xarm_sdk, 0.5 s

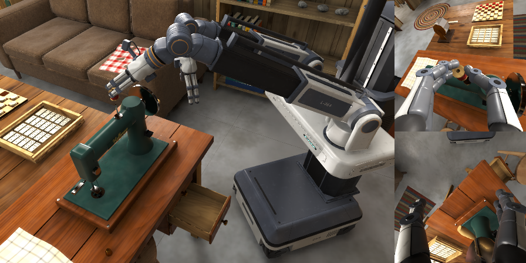R 568 -128 943, 0 0 -100, 0 100 0, 126, tips 0 -75 146, 12 74 147, -12 74 147. L 828 13 1099, 76 -23 -60, -48 -82 -30, 11, tips 0 14 145, 12 -10 145, -12 -17 147. Camera 817 767 1614, -22 -69 -69, -95 31 -1
right.set_servo_cartesian([567.7, -128.2, 942.6, -180.0, 0.2, 180.0])
right.set_gripper_position(850)
right.move_thumb(0.0, -74.9, 145.6)
right.move_index(11.5, 73.6, 146.7)
right.move_middle(-11.5, 73.6, 146.7)
left.set_servo_cartesian([828.4, 12.9, 1099.3, -153.4, -47.6, -50.9])
left.set_gripper_position(73)
left.move_thumb(0.0, 14.4, 145.2)
left.move_index(11.5, -9.7, 144.5)
left.move_middle(-11.5, -17.4, 146.8)

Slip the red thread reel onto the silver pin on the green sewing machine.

right.set_servo_cartesian([567.6, -128.2, 942.6, -180.0, 0.3, 180.0])
left.set_servo_cartesian([831.0, 10.9, 1084.9, -152.8, -47.3, -51.3])
left.set_gripper_position(0)
left.move_thumb(0.0, 8.0, 143.0)
left.move_index(11.5, -9.4, 144.4)
left.move_middle(-11.5, -6.4, 142.8)
